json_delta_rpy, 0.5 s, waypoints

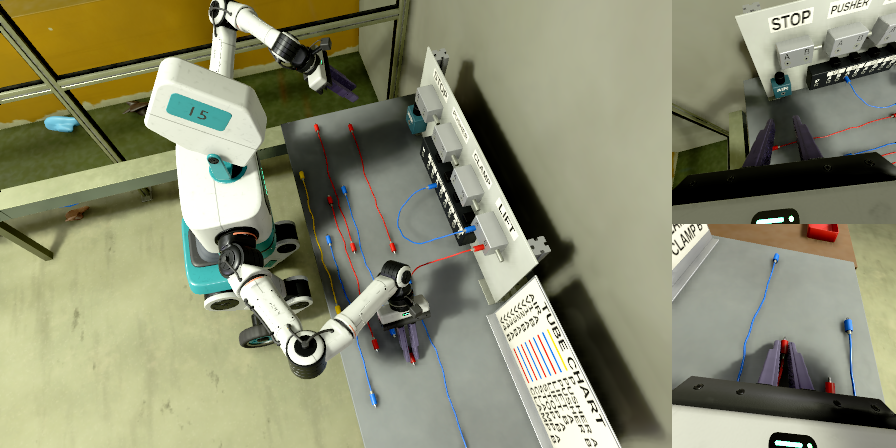R 434 -543 868, 3 -66 -75, -100 -5 0, 14. L 462 199 1101, 67 -8 -74, -11 -99 0, 34. Base. Camera 226 -708 2109, 8 44 -90, 97 -24 -3

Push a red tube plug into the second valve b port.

{"right": {"position": {"x": 29.7, "y": 112.4, "z": 146.9}, "rotation": {"roll": 0.0, "pitch": -0.4, "yaw": 26.8}, "grip": 0.00}, "left": {"position": {"x": 0.1, "y": -0.3, "z": 0.1}}, "base": {"forward": 0.2, "left": 0.0, "turn_left": 0.0}}
